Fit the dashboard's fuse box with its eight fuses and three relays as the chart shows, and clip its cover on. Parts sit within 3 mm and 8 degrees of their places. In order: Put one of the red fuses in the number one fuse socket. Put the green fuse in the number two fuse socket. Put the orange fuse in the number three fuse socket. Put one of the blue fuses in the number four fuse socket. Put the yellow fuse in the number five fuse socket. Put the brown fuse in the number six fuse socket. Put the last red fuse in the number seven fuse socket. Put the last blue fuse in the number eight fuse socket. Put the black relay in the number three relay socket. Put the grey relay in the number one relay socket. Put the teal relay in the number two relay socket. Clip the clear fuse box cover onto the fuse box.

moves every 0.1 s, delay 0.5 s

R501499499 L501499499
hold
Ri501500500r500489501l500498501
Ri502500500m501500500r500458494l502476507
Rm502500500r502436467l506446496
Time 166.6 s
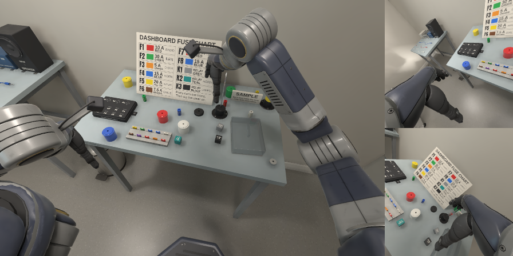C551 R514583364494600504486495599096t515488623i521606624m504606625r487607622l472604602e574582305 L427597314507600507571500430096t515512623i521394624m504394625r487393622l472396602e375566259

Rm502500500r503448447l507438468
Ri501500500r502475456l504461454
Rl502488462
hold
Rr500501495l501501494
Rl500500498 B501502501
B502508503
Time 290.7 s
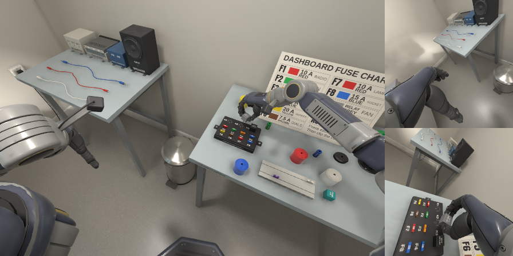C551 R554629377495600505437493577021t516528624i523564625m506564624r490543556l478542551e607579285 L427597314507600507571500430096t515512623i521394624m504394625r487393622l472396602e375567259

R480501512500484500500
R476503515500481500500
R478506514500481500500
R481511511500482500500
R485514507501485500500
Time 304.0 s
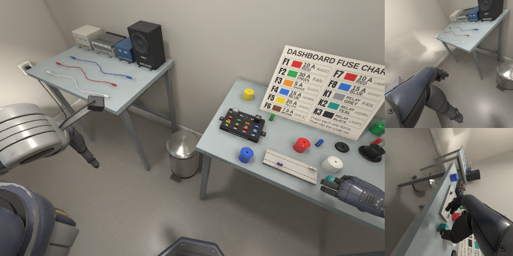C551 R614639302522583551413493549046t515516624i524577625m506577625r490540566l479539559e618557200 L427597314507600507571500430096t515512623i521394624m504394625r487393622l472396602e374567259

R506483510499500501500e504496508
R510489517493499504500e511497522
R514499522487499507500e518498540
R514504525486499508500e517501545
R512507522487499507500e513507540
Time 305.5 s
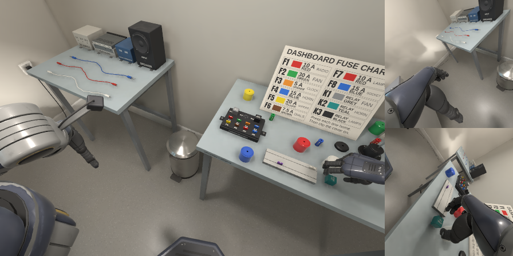C551 R622639316509595530413493549046t515516624i524577625m506577625r490540566l479539559e627559224 L427596314507600507571500430096t515512623i521394624m504394625r487393622l472396602e375566260

R499516498
R500518499t500501500i500499500m500499500
R500516499t501507499i499497499m500497499r500500499
R499509499t500501500i500499500m500499500r500499500
Rt501504500i500496500m500497500r500500499
Rt501510498i500494499m500494499r500500497l500501498
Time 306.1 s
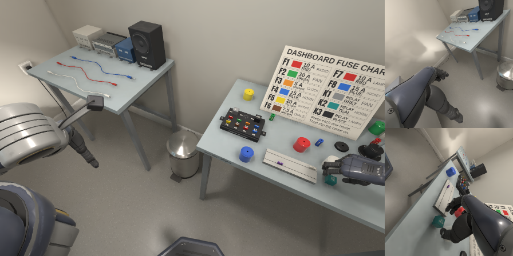C551 R622642316509595530413493549039t515520624i524574625m506574625r490540566l479539559e627562224 L427596314507600507571500430096t515512623i521394624m504394625r487393622l472396602e375566260

Rt500499500i500501500m500500501r500501500l500501500
R500500499t499500501i500498501m500497501r500500501l500500501
Rt499499502i500498501m500497501
Rm500495500
Rt500505500i500494500m500494500
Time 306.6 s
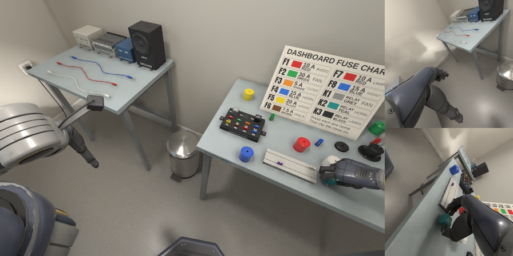C551 R622647316509595530413493549030t516525624i524570625m506571625r490540565l479539559e626565224 L427596314507600507571500430096t515512623i521394624m504394625r487393622l472396602e375566259

Rt500506500i500494500m500494500
Rt500501500i500494500m500499500
Rt501508498i500497499m500497498r500500499l500500499
Rt502517495i499494498m500494497r500500497l501500497
Rt502523492i498492496m499490495
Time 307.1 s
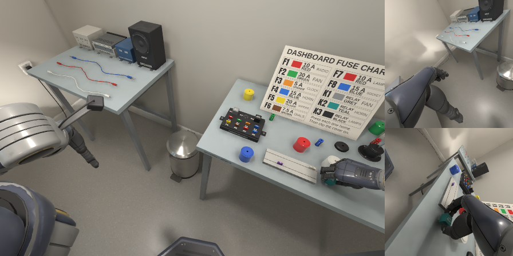C551 R622647316509595530413493549024t515527625i524567626m506566626r490540566l478539560e626565224 L427596314507600507571500430096t515512623i521394624m504394625r487393622l472396602e375566259

Rt502521493i498490497m499490496r500500497l501501497e498508496
Rt502521494i498489497m499489496r500500497l501501497e495522492
Re493529491
Rr500500497l500500498e491531492
Rt502521493r500501497l500500498e490531495
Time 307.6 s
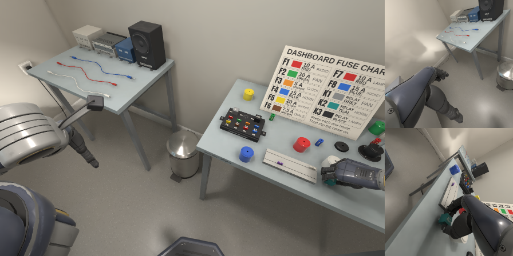C551 R622647316509595530413493549021t515528624i524565626m506564625r490540564l479539557e626565224 L427596314507600507571500430096t515512623i521394624m504394625r487393622l472396602e375566259

Re488532497
Rr500501497l500501498e487532499
Re486532501
Re485532504
R499499500t501521493i499489496r500501499l500501499e484530506
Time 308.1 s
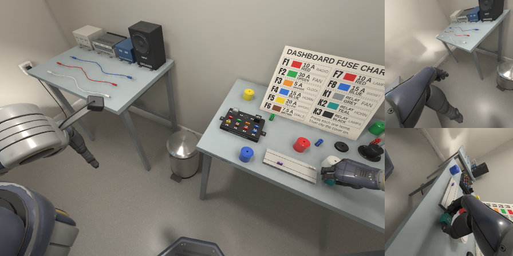C551 R622647316509595530413493549020t515528625i523564626m506564625r490540560l479540554e622580220 L427597314507600507571500430096t515512623i521394624m504394625r487393622l472396602e375567259

Re483529509
Re482528511
R500499499r499501499e482526513
Re482524514
Re482522516
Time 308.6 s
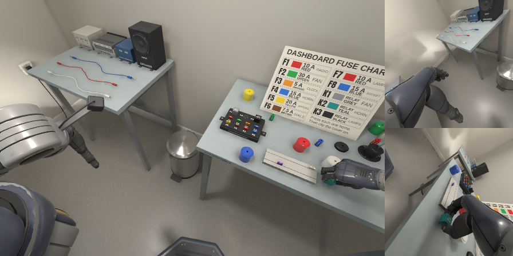C551 R622647316509595530413493549020t515529624i523565626m506564625r490541557l478541552e614598220 L427597314507600507571500430096t515512623i521394624m504394625r487393622l472396602e375567259

R499496499e485517515
R499487499e495506509
R500476500500501500500
R500466499500506500500
R498460501500512500500
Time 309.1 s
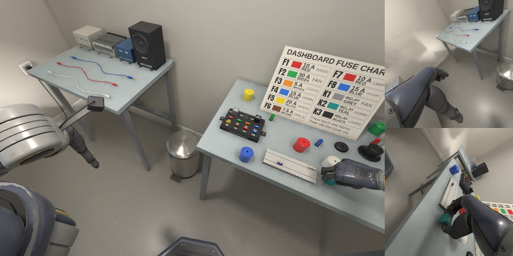C551 R622647316509595530413493549020t515528624i523564625m506564625r490543556l478542551e604612227 L427597314507600507571500430096t515512623i521394624m504394625r487393622l472396602e375567259

R494455505500516500500
R488454513500517500500e509492503
R480462524500518500500e510492510
R472475534500519500500
R468487539500519500500
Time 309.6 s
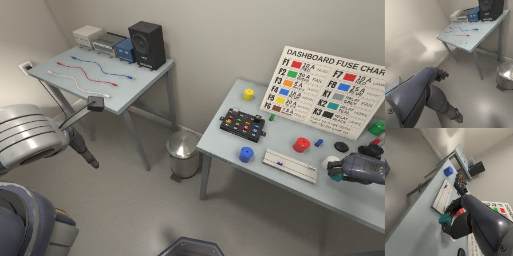C551 R622633316512595529418493557020t515528624i523564625m506564625r489543556l478542551e603612229 L427597314507600507571500430096t515512623i521394624m504394625r487393622l472396602e375567259

R466495541501518501500
R465499542501518500500
R465500542501519500500
R466499542501519500500
R466500542500519500500e496490546
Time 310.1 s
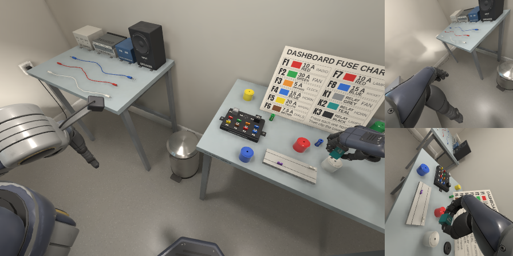C551 R610616331521595522442494581020t515528624i523564625m506564625r489543556l478542551e607609236 L427597314507600507571500430096t515512623i521394624m504394625r487393622l472396602e375567259

R466500542500519500500e492487550
R466500542501519499500e486486552
R466501543501519499500
R467501542500519500500
R467501542500518500500
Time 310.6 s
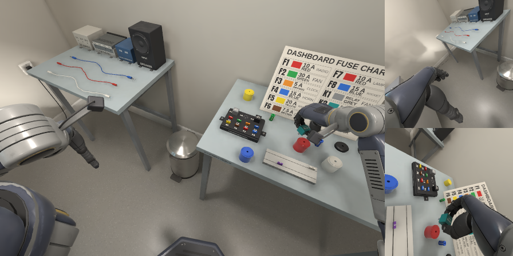C551 R592616354527595514473493596020t515528624i523564625m506564625r489543556l478542551e606607258 L427597314507600507571500430096t515512623i521394624m504394625r487393622l472396602e375567259

R468504542500518500500
R469512539500519499500
R473521534500519499500
R482530523501517500500
R491535513501514500500e471496512
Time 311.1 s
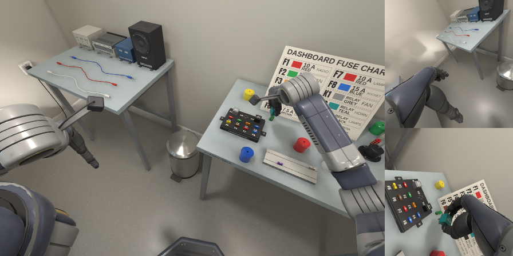C551 R573616377531595504508493599020t515528624i523564625m506564625r489543556l478542551e594597286 L427597314507600507571500430096t515512623i521394624m504394625r487393622l472396602e375567259

R498534505500511499500e479499507
R502528500500509499500e485501504
R502520498500505500500
R501512498
R501506499
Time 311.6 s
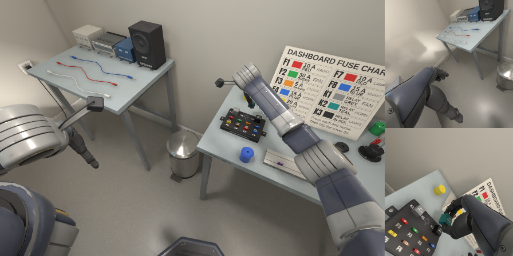C551 R561628392531595494539493592020t515528624i523564625m506564625r489543556l478542551e573590302 L427597314507600507571500430096t515512623i521394624m504394625r487393622l472396602e375567258

hold
hold
hold
hold
hold
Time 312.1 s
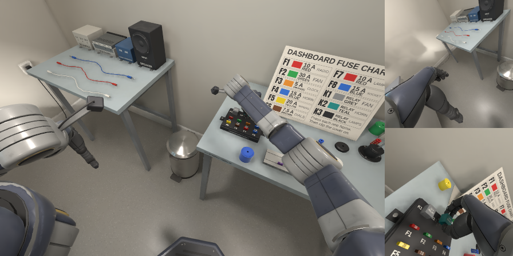C551 R560638393531595491546493588020t515528624i523564625m506564625r489543556l478542551e568591302 L427597314507600507571500430096t515512623i521394624m504394625r487393622l472396602e375567259

hold
hold
hold
R501499498
hold
hold
hold
R500501497499498500500
R500503496498496500500
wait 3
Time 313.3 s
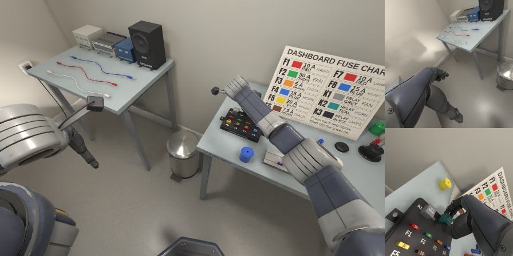C551 R561638393531595491546493588020t515528624i523564625m506564625r489543556l478542551e568591302 L427597314507600507571500430096t515512623i521394624m504394625r487393622l472396602e375567259

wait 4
R501501499
R500502499500499501500
R500503499
R501504499500500500500
R501504498
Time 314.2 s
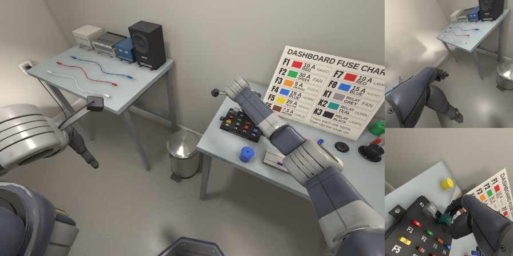C551 R561639392531595491543495590020t515528624i523564625m506564625r489543556l478542551e569592302 L427597314507600507571500430096t515512623i521394624m504394625r487393622l472396602e375567259

R500504498
hold
hold
hold
R501505498t504531488i498485495m500485493
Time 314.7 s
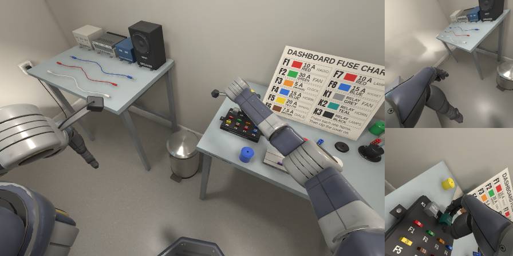C551 R560640392531595491542495590020t514528624i523564625m506564625r489543556l478542551e569593302 L427597314507600507571500430096t515512623i521394624m504394625r487393622l472396602e375567259

R501508498t505535485i498483494m500483492
R501511498t505536485
R501515497
R502520496
R502524496
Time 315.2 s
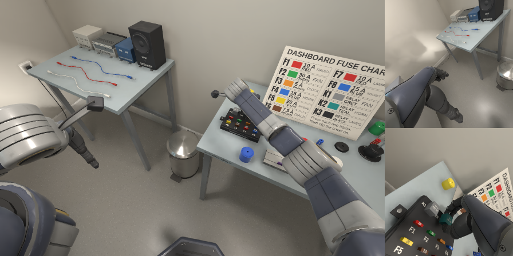C551 R560641392531595491542495590020t514528624i523564625m506564625r489543556l478542551e569593302 L427597314507600507571500430096t515512623i521394624m504394625r487393622l472396602e375567259

R502522496
R502518496
R502510498
R502501499
R502499499
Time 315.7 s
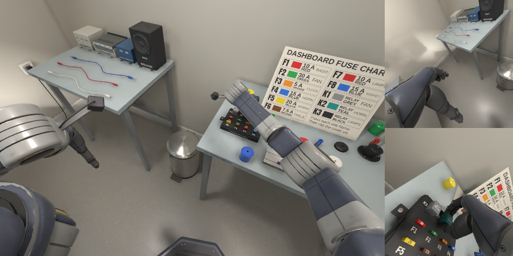C551 R561643393532595492542493590019t513529624i524563625m507564625r489543556l478542551e568594303 L427597314507599507571500430096t515512623i521394624m504394625r487393622l472396602e376567260

R501498499
hold
hold
hold
hold
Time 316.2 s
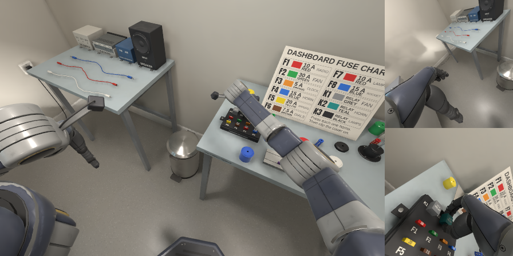C551 R560642392531595490543495590019t514529624i524563625m507563625r489543556l478542551e568593302 L427597314507600507571500430096t515512623i521394624m504394625r487393622l472396602e375566259

R501498499t502519494i499491497m499491496
R501497499t500501500i500499500m500499500
Rt500499500i500502500m500501500
R501495499t500498500i500503500m500503500
R501486498t500497500i500504500m500504500
R504476496501501501500t500495499i500506500m500506500r500499502l500499501
R515472490501505502500i500504500m499504500r501497503l500499503
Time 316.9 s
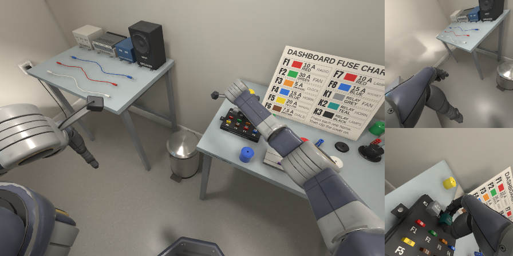C551 R560642392531595491543495590021t514528625i524564625m507564625r489543556l478542551e568593301 L427597314507600507571500430096t515512623i521394624m504394625r487393622l472396602e375567259

R527475482501510504500t500498500r500498506
R536483476502512505500r500499504l501499506e529505486
R543492472503513505500t501501500i499500500r500500503e531510480
R546497470504514505500r500500502l500500503e528514476
R546499469504514505500r500500502l500500502e525515475
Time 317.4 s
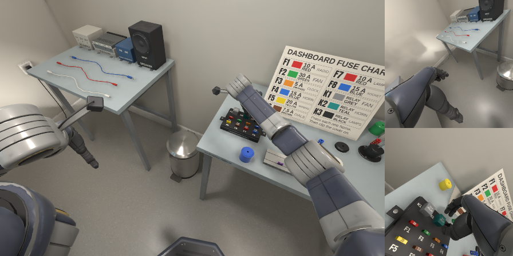C551 R563633390529595491545495589033t514522624i524570625m507570625r490541558l478541552e572592301 L427597314507600507571500430096t515512623i521394624m504394625r487393622l472396602e375567259

R545500469503513505500r500500502
R545500470503513504500r500500502
R545499470504514504500r500500502
R545499469505514504500r500500502l501499501
R545500469505514504500e514510473
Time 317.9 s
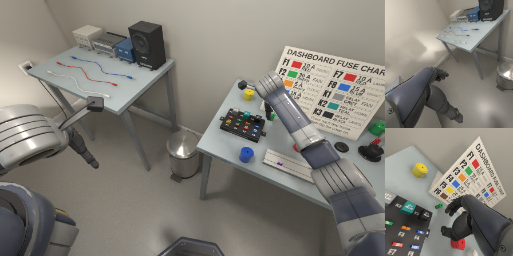C551 R585629376518598492566495575033t515522624i523571625m507571625r490540563l478540558e588599289 L427597314507600507571500430096t515512623i521394624m504394625r487393622l472396602e375567259

R545500470505514503500e513508474
R545500470505513503500e510508475
R545500469505513503500e507508476
R544500469505513502500e506507478
R544499469505514502500e505506479
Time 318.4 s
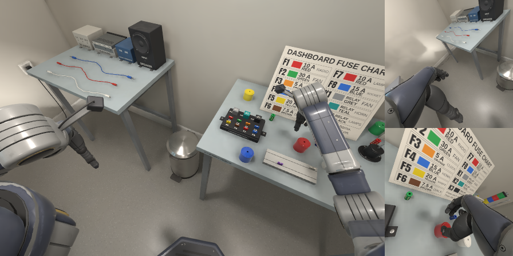C551 R609629360508600497584495555033t515522624i523571625m507571625r490540566l479539560e597606274 L427597314507600507571500430096t515512623i521394624m504394625r487393622l472396602e375567259

R544499469506514502500e504505481
R544499470506513501500e503504482
R544500469506513501500e503503483
R544500469506514501500e504502485
R543500469506514500500e504501487
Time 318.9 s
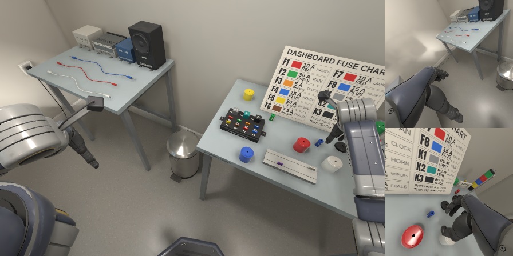C551 R634629345502600505595496531033t515522624i523571625m507571625r490540566l479539560e601610261 L427597314507600507571500430096t515512623i521394624m504394625r487393622l472396602e375567259

R543499470506513500500e504499488
R543500469506513500500e504498490
R543500469506514499500e505497491
R542500470506514499500e506496492
R541499471506513499500e507494494
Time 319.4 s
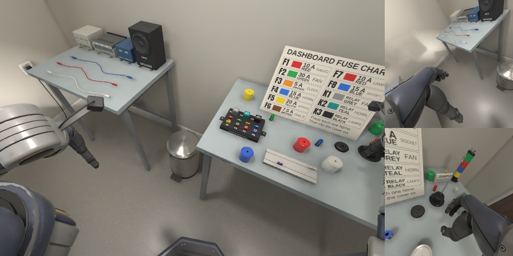C551 R658629329503599516600496506033t515522624i523571625m507571625r490540566l479539560e603612252 L427597314507600507571500430096t515512623i521394624m504394625r487393622l472396602e375567259

R538500473505512498500e506494495
R533501477505511498500e506495496
R526502481504509498500
R520504485503507499500
R512506490502504499500
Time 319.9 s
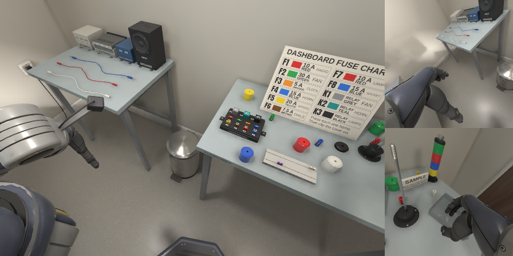C551 R682629313508596526598497480033t515522624i523571625m507571625r490540566l479539560e606610247 L427597314507600507571500430096t515512623i521394624m504394625r487393622l472396602e375567259

R506507495501502499500
R501505498
R499501499
hold
hold
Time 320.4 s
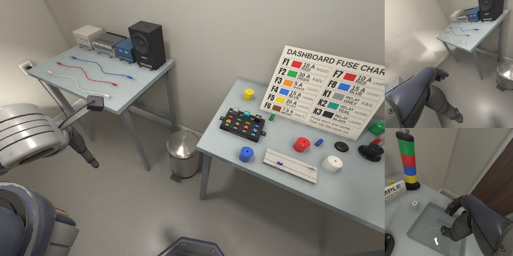C551 R696631304515594531594497465033t515522624i523571625m507571625r490540566l479539560e608608246 L427596314507600507571500430096t515512623i521394624m504394625r487393622l472396602e375567259

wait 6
R499499500
hold
hold
hold
R499506499t500504500i500496500m500495500
R499513500
R499517500t500504500i500495500m500495500
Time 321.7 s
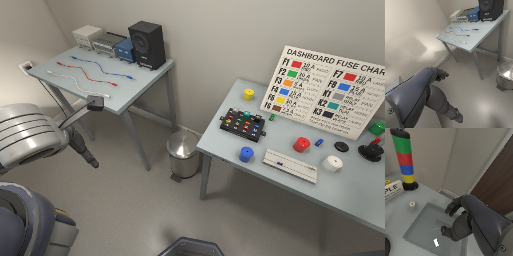C551 R696632304515594531594496465033t515522624i523571625m507571625r490540566l479539560e608608246 L427597314507600507571500430096t515512623i521394624m504394625r487393622l472396602e375567259

R499516500t500504500i500495500m500495500
R500509499i500495500m500495500
R500502499t500503500i500495500m500495500
Rt500504500i500495500m500495500
Ri500495500m500495500
R499499499t500504500i500495500m500495500
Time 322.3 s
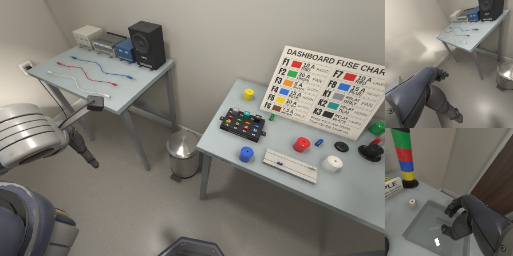C551 R696638304515594531593497465024t515526624i523566625m506566625r490540566l479539560e606610246 L427597314507600507571500430096t515512623i521394624m504394625r487393622l472396602e375567259

Rt500504500i500495500m500494500
Rt500504500i500495500m500494500
Rt500499500i500495500m500499500
Rt500503499i500499499m500498498
R499498500t500508497i499498498m499496497r500500498l500501498
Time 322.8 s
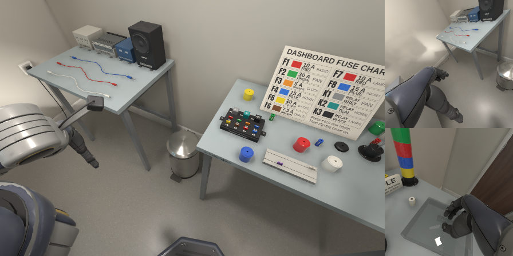C551 R696640304515594531594496465011t515531624i523558625m506558626r490540566l479539560e606610246 L427597314507600507571500430096t515512623i521394624m504394625r487393622l472396602e375567259

R499489500t500511497r500500497l501500497
R498477500500499500500i499497499
R493469503500496500500t501508498r500500497l501500497
R485467507500492499500r500500497e503496496
R472473514499489499500i499495498l500500498e498502495
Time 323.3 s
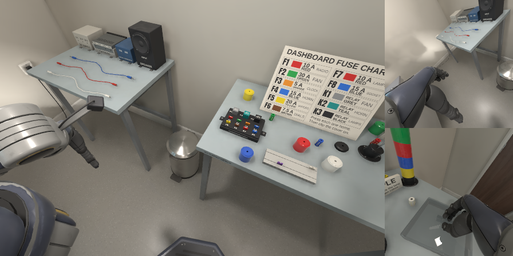C551 R696640304515594531593496465007t515532625i524554626m507554625r490540566l479539560e606610246 L427597314507600507571500430096t515512623i521394624m504394625r487393622l472396602e375567259

R461482520499488500500r500500497l500500498e493508498
R455490524499487500500e489512499
R452495525499486499500t500508498i500497499r500501497l500501498e487512500
R452498525500486499500e486512500
R452498525500486500500e487510502
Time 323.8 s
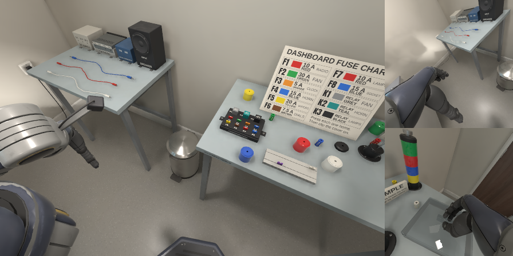C551 R691627307514594532596495473006t515534624i523555625m506554625r490540561l479539556e606610245 L427597314506600507571500430096t515512623i521394624m504394625r487393622l472396602e374567259

R452498526499486500500i499496499r500501499l500501499e489508503
R453498526499486499500e491507504
R453499525500486499500e491507505
R453498525500486499500r499501499l500501499e492505506
R452498525500486499500e494503507
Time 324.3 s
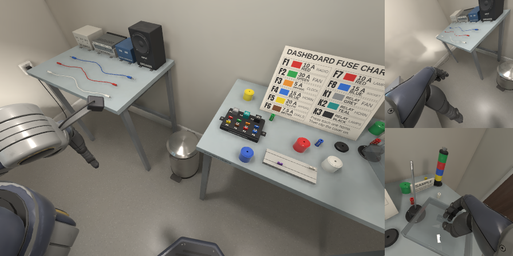C551 R666623320507594533600494497006t515533624i524555625m506554625r490540558l479540553e600616245 L427597314507600507571500430096t515512623i521394624m504394625r487393622l472396602e375567259

R453498525500486499500e495502508
R453499525499486500500e496501510
R453499525499486500500e497499512
R453498525500487499500e498499513
R453497525501486499500e499498514
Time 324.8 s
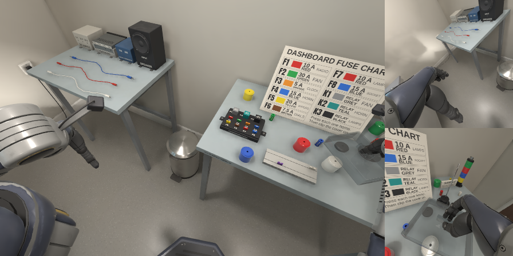C551 R640623335500595533597491524006t515533624i523555625m506554625r490542557l478542552e595619247 L427597314507600507571500430096t515512623i521394624m504394625r487393622l472396602e375567259

R453498525501486499500e499496515
R453498525500486499500
R453498525500486499500
R453498525500486499500
R453498525501487499500e499492522
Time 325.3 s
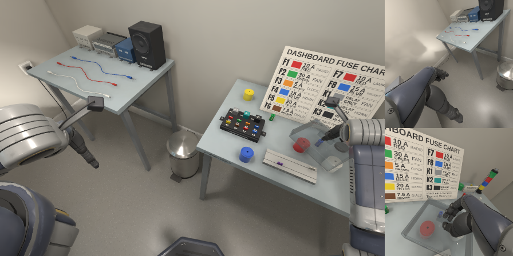C551 R614622349494595531587490548006t515533624i523555625m506554625r490542557l478542551e593619254 L427597314507600507571500430096t515512623i521394624m504394625r487393622l472396602e375567259

R454498525501487499500e499490523
R453498525501486500500e496490524
R454498525501487500500e494489524
R459499522501488499500
R464499519501489499500
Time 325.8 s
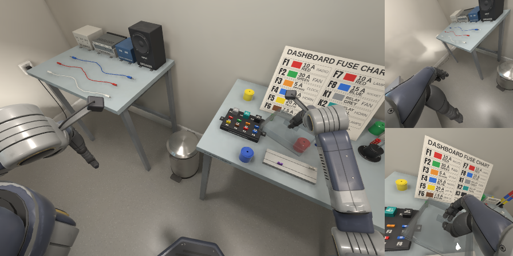C551 R587622363488595528571488569006t515533624i523555625m506554625r490542557l478542551e592616265 L427597314507600507571500430096t515512623i521394624m504394625r487393622l472396602e375567259

R470500515501491500500
R477502512501493500500
R485505507
R492506503
R497503500500500500500
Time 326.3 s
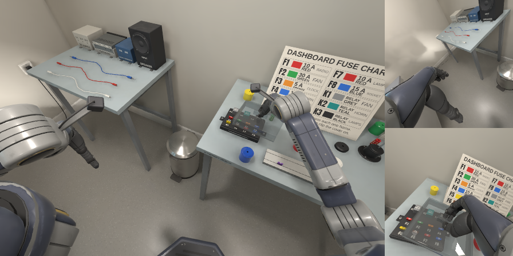C551 R563622376483595526552487584006t515533624i523555625m506554625r490542557l478542551e589610277 L427597314507600507571500430096t515512623i521394624m504394625r487393622l472396602e375567259

hold
R501499499
hold
hold
hold
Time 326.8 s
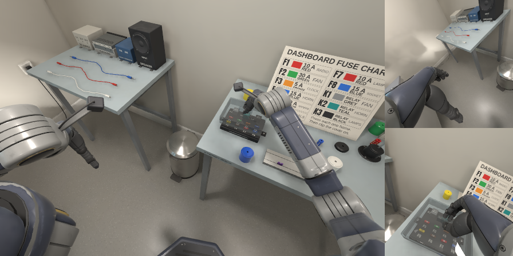C551 R553624381481595525545486588006t515533624i523555625m506554625r490542557l478542551e586609281 L427597314507600507571500430096t515512623i521394624m504394625r487393622l472396602e375567259

hold
R501499499
hold
hold
R501499498t501508498i499496498m500497499r500501500
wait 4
R502504502501500500500
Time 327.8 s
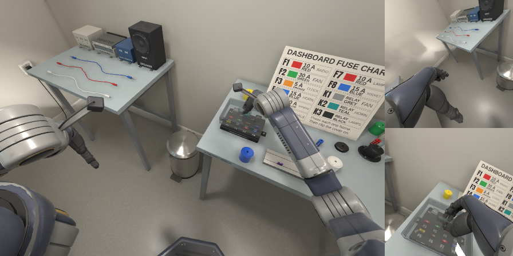C551 R553624381482595524545486588006t515533624i523554625m506554625r490542556l478542551e586609280 L427597314507600507571500430096t515512623i521394624m504394625r487393622l472396602e375567259

R503509505501500499500
R502511503501499499500
R501510500
R501508499e502501498
R501505499
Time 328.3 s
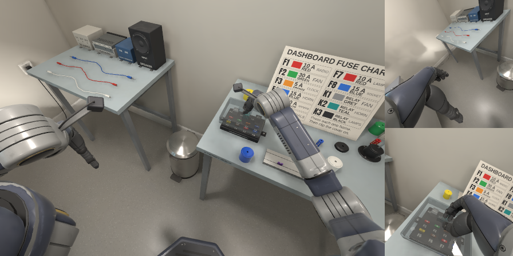C551 R553625381482595525545486588006t515534624i523555625m506555626r490543557l478542551e586610280 L427597314507600507571500430096t515512623i521394624m504394625r487393622l472396602e375567259

R503503499
R505501500
R507501501499501502500
R508501502498501504500
R506503502498500505500
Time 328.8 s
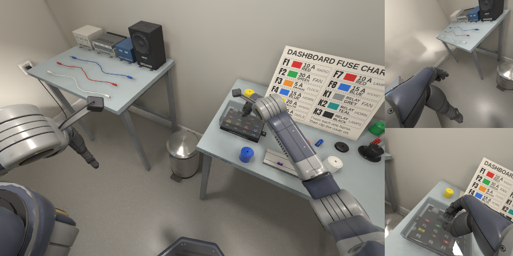C551 R554630383482595526544484588006t515534624i523555625m506555626r490543557l478542551e586611279 L427597314507600507571500430096t515512623i521394624m504394625r487393622l472396602e375567259

R505503501498500505500
R504504500497500505500
R503503500498500505500
R501503500499500503500
R500503499
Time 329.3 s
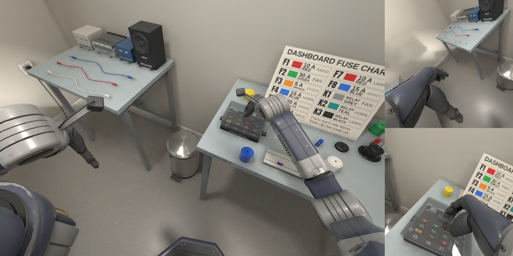C551 R557632384478595523545489588006t515534624i523555625m506555626r490543557l478542551e587610279 L427597314507600507571500430096t515512623i521394624m504394625r487393622l472396602e375567259

hold
hold
R500504499
R500508499
R500512498
